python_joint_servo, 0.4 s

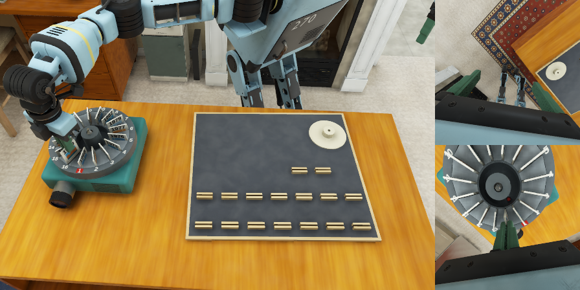R joints 105 112 -83 56 -88 91 5, 106 -842 153, 0 0 -100, 87 49 0, 2. L joints 124 37 -75 114 107 -106 80, 407 145 284, 0 0 -100, 0 -100 0, 110. Torso joints 441. Base. Camera 736 -804 818, -50 34 -80, 56 83 0
right.servo_j([1.837, 1.952, -1.454, 0.977, -1.528, 1.595, 0.086])
right.gripper.move(0.002)
left.servo_j([2.161, 0.645, -1.308, 1.982, 1.876, -1.849, 1.402])
left.gripper.move(0.110)
torso.move(0.441)
base.move(0.000, 0.000, 0.000)

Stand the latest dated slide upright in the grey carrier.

right.servo_j([1.841, 1.960, -1.471, 0.993, -1.521, 1.584, 0.093])
right.gripper.move(0.000)
